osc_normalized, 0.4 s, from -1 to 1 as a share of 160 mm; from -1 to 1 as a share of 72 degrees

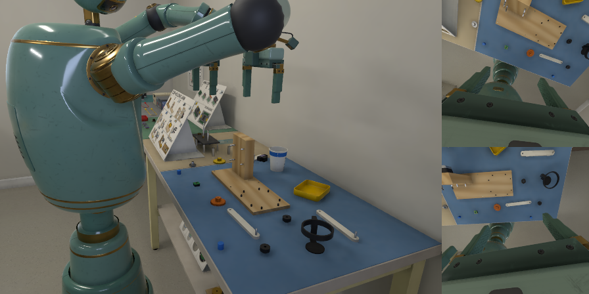R 392 -287 369, 0 0 -100, 0 -100 0, 110. L 352 -54 361, 0 0 -100, -2 -100 0, 101. Base. Camera -144 -934 486, 51 80 -30, 85 -53 2

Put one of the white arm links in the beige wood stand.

[0.000, 0.000, 0.000, 0.000, 0.000, 0.000, -1.00, 0.000, 0.000, 0.000, 0.000, 0.000, 0.000, -0.84, -0.098, -0.460, -0.072]
